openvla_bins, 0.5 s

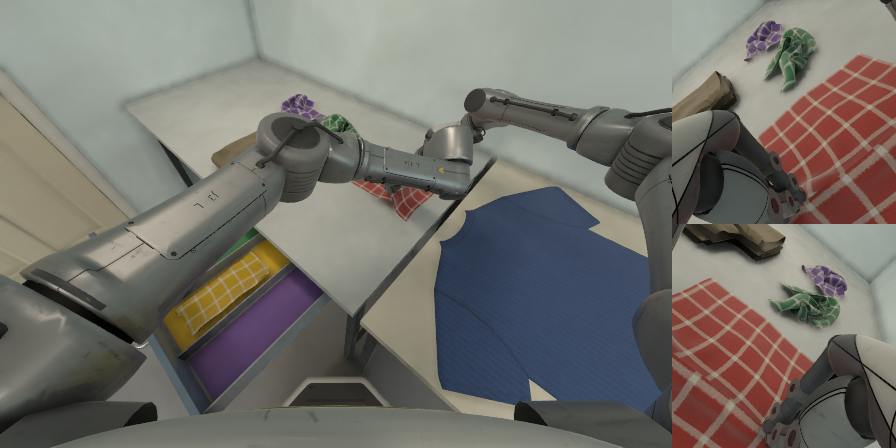R 308 -206 814, -1 61 80, -76 -52 39, 0, tips 18 45 134, 25 52 135, 8 54 136, -11 52 131. L 179 -108 735, -1 60 80, 64 62 -46, 0, tips 19 -53 132, 27 -58 137, 6 -48 133, -11 -52 132. Base. Head 0 52. Camera 1374, 0 -62 -79

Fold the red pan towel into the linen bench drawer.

119 99 96 135 126 134 0 128 128 128 128 128 128 128 128 128 128 128 128 117 99 98 134 125 136 0 128 128 128 128 128 128 128 128 128 128 128 128 128 128 128 128 128
